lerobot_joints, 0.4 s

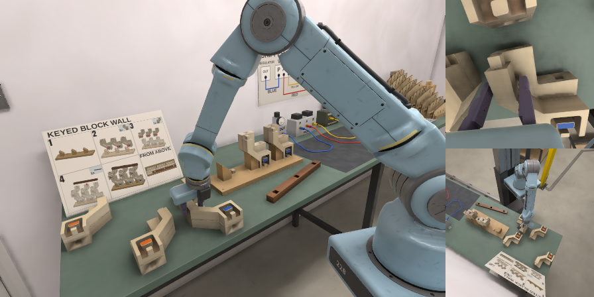R joints 28 39 -6 112 -17 22 -140, 479 -296 52, 9 -20 -97, -93 -37 0, 40. Torso joints 498. Camera 479 292 455, -13 -92 -37, -98 17 -8
{"j1.pos": 28.3, "j2.pos": 38.9, "j3.pos": -5.7, "j4.pos": 111.7, "j5.pos": -16.8, "j6.pos": 22.2, "j7.pos": -139.7, "grip.pos": 56, "t1.pos": 498.3}

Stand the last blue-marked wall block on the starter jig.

{"j1.pos": 37.6, "j2.pos": 40.9, "j3.pos": 3.5, "j4.pos": 105.1, "j5.pos": -13.7, "j6.pos": 38.7, "j7.pos": -153.8, "grip.pos": 56, "t1.pos": 498.5}
